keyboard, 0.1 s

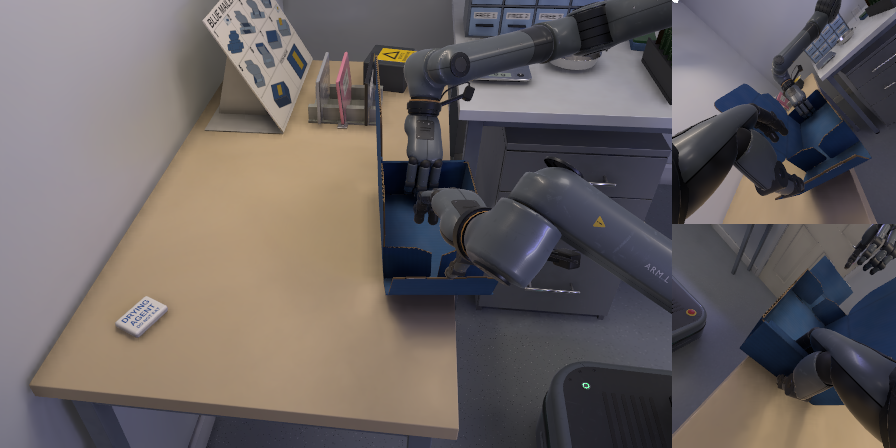R 155 679 961, -10 99 9, -3 8 -100, 4, tips 16 45 121, 25 65 123, 6 65 123, -14 65 120. L 141 542 622, -18 92 35, 8 37 -92, 67, tips 17 -5 124, 27 -89 125, 6 -89 124, -16 -89 121. Base. Camera 699, -2 63 78, 100 3 0

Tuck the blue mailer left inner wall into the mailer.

R> x4 L> f9 s19 i4
